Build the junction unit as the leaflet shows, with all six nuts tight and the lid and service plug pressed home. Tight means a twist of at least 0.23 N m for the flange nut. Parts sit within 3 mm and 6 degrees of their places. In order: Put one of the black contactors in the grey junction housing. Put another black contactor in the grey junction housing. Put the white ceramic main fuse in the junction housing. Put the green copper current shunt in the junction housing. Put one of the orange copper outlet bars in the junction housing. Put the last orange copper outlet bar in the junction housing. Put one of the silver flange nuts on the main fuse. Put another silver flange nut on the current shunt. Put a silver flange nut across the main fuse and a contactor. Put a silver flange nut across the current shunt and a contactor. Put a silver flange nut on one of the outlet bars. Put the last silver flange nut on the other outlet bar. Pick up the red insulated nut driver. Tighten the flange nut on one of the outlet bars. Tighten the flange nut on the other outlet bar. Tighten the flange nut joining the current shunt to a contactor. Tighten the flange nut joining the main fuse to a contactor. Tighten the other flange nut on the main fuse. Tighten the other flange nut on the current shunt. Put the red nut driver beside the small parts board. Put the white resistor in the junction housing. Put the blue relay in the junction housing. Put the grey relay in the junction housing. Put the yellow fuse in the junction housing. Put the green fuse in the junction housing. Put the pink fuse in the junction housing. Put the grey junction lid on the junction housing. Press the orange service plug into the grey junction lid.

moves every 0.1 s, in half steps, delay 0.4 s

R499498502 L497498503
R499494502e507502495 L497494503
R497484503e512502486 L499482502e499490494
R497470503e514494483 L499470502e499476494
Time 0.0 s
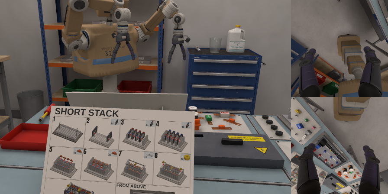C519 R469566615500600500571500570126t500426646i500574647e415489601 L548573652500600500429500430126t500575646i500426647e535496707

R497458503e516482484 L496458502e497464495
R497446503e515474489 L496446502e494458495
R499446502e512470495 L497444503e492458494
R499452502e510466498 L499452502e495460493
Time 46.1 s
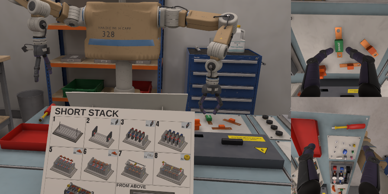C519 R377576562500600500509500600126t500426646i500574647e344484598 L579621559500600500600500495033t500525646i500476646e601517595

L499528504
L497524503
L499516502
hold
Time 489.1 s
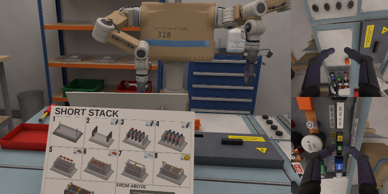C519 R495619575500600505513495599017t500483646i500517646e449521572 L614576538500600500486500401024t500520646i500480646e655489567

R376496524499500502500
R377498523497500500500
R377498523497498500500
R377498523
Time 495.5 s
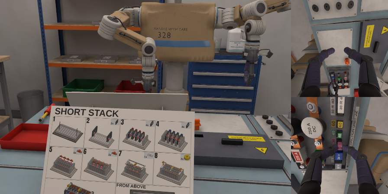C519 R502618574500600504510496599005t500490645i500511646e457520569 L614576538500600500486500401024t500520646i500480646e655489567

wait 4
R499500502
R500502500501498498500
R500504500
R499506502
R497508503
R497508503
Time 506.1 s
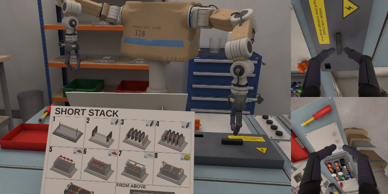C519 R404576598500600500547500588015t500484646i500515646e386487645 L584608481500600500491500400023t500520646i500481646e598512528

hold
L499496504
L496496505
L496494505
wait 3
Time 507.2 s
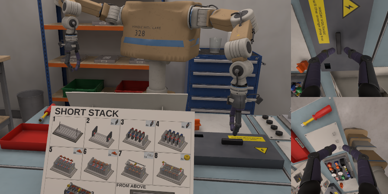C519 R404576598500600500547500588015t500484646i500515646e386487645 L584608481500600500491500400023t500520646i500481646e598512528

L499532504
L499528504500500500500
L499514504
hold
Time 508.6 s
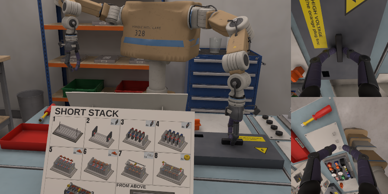C519 R404576598500600500547500588015t500484646i500515646e386487645 L583619482500600500491500400015t500515646i500484646e595520528

L499494504t500468481i500541472
L499474504
L500452503
L500430503t500471483
L501412508
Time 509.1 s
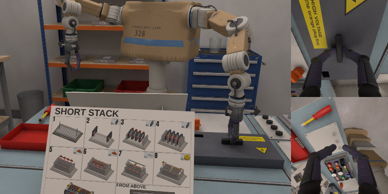C519 R404576598500600500547500588015t500484646i500515646e386487645 L583619482500600500491500400009t500512646i500486646e595520528

L499412533
L498428561
L500454591
L501480615
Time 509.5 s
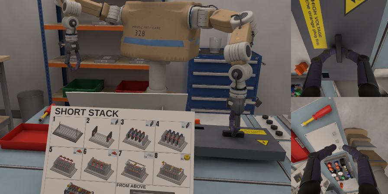C519 R404576598500600500547500588015t500484646i500515646e386487645 L583606482500600500491500400009t500512645i500486646e600511529

L497494625
L488496623503502500500
L464496615e517498514
L435496600e482494485
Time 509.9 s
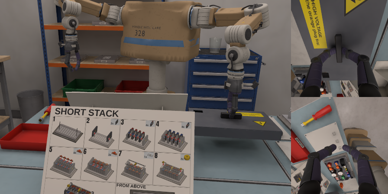C519 R404576598500600500547500588015t500484646i500515646e386487645 L583597500500600499491499400009t500512645i500486646e617506537

L410496573e439490457
L391496552e407486440
L382498542e387492439
L377496538e377494447
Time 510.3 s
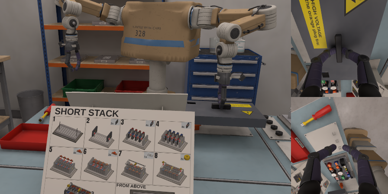C519 R404576598500600500547500588015t500484646i500515646e386487645 L577597524500600499490499400009t500512645i500486646e622507540

L380496538e376494459
L381494536e372496472
L388496537e379500485
L389496540e380502497
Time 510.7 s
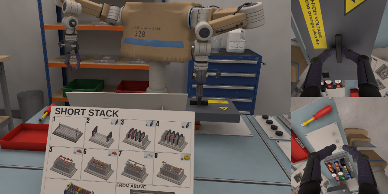C519 R404576598500600500547500588015t500484646i500515646e386487645 L556597532501600500490500400009t500512645i500486646e606505531

L392496545e381492508
L399496549e388484519
L404496550e393490528
L405496551e402498533
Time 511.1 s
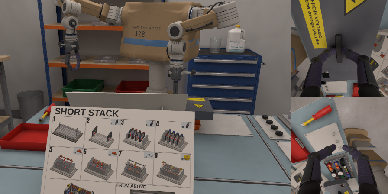C519 R404576598500600500547500588015t500484646i500515646e386487645 L527597541501600500490500400009t500512645i500486646e571504525

L410498552
L417502550
L442520535
L471536520
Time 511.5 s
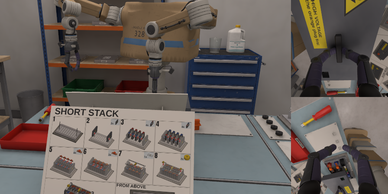C519 R404576598500600500547500588015t500484646i500515646e386487645 L505597551501600500490500400009t500512645i500486646e547503531

L492538506
L501530498
L504516501
Li500541471
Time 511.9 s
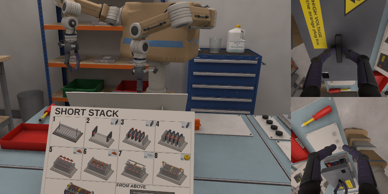C519 R403576598500600500547500588015t500484646i500515646e386487645 L491602559501600500490500400009t500512645i500486646e534507539

L503496503
hold
hold
hold
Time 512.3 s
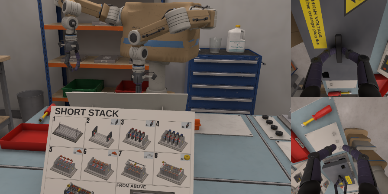C519 R404576598500600500547500588015t500484646i500515646e386487645 L491607559500600500490500400009t500512645i500486646e533511539

L506496499
L506498499
L506498499
hold
hold
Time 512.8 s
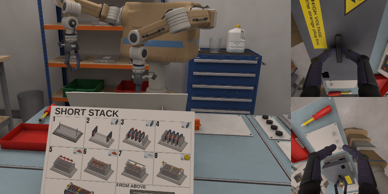C519 R404576598500600500547500588015t500484646i500515646e386487645 L491607559500600500490500400009t500512645i500486646e533511539

hold
hold
hold
hold
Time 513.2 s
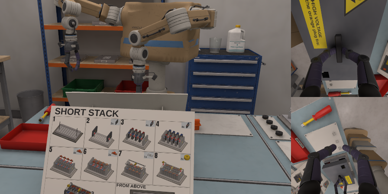C519 R404576598500600500547500588015t500484646i500515646e386487645 L492607559500600500490500400009t500512645i500486646e533511539

hold
L500496500
L498498499503502500500
L500502500
L502504501
L502504501
L503506500
L504506501
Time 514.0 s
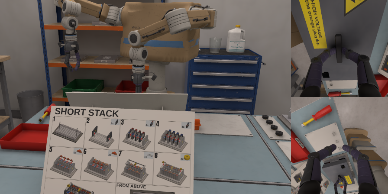C519 R404576598500600500547500588015t500484646i500515646e386487645 L491608559501600501489501401009t500512645i500486646e533512539

L503504503
L503502503
hold
hold
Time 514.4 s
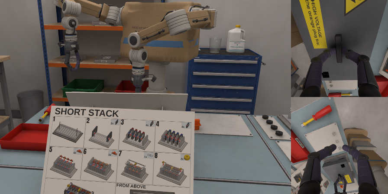C519 R404576598500600500547500588015t500484646i500515646e386487645 L491610559501600501489501401009t500512645i500486646e533513539

hold
L503500500
L503506500
L502508501
L502512501
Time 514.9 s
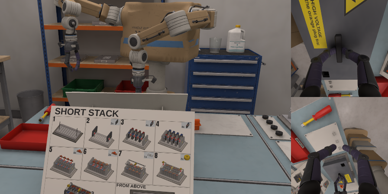C519 R404576598500600500547500588015t500484646i500515646e386487645 L491611559501600501489501401009t500512645i500486646e533514539

L502516501
L503520503t500471483i500541474
L503522503
L503522503
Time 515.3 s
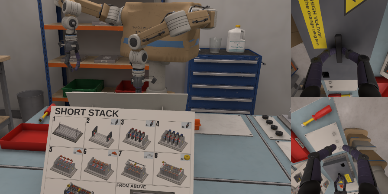C519 R404576598500600500547500588015t500484646i500515646e386487645 L491611559501600501489501401009t500511645i500486645e533514540

hold
hold
L502508504
L502496504
L502492504
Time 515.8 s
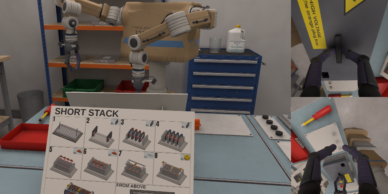C519 R404576598500600500547500588015t500484646i500515646e386488645 L491612558500600501489501401008t500511644i500486645e533515540

L503488503
hold
hold
hold
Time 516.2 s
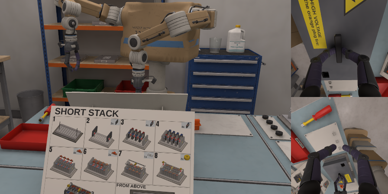C519 R404576598500600500547500588015t500484646i500515646e386488645 L491611558501600501489501401009t500511645i500486645e533514539

L502490501
L502492501t500477487i500533481
L502496501t500492496i500512495
L502498501t500501500i500499500
Lt500503500i500497500
Lt500504500i500496500
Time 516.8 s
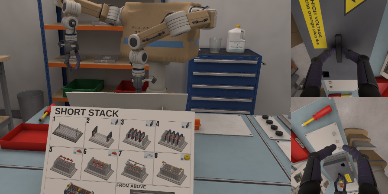C519 R404576598500600500547500588015t500484646i500515646e386487645 L491611559501600501489501401009t500512645i500486646e533514539

hold
hold
Lt500502500
Lt500502500
L504496501
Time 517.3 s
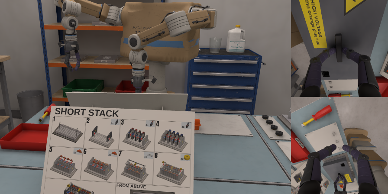C519 R404576598500600500547500588015t500484646i500515646e386487645 L491611559500600501489501401017t500516646i500483646e533514539

L507476501
L515456497500498500500
Re500502497 L546454486500496500500e536464475
L580464470500494500500e569468461
L606480461500494500500e592482455
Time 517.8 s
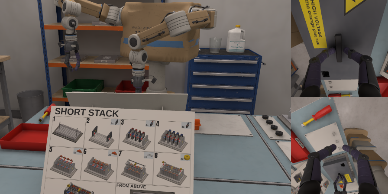C519 R404576598500600500547500588015t500484646i500515646e386487645 L491609558501600501489501401021t500519646i500481646e533513539

L621492455500492500500e608492458
L625498453500490500500e618494465
L627500454501490498500e624496476
L624498455498492499500e628496487
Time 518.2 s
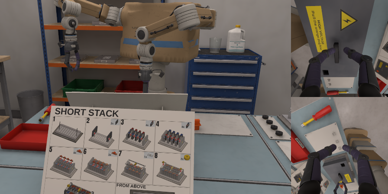C519 R404576598500600500547500588015t500484646i500515646e386488645 L505602553500600501493501400021t500519646i500481646e547507531

L622498456498492499500e631494499
L621500455500492500500
L611508457500492500500
L584526468498494499500
